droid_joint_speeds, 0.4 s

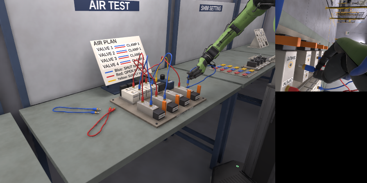R joints -42 51 116 -8 -24, 365 -333 993, 70 -37 -61, 45 89 -1, 0, tips 20 39 125, 21 57 126, 6 32 89, -10 43 110. Torso joints 893. Base. Camera 1056 571 1361, -33 -86 -39, -93 36 0

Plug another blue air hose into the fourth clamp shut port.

[0.06, -0.15, 0.09, -0.29, -0.08, 1.00, 0.000, 0.000, 0.000, 0.000, 0.000, 0.000, 0.000, 0.000, 0.000, 0.000, 0.000, 0.000, 0.000, 0.000, 0.000, 0.000]
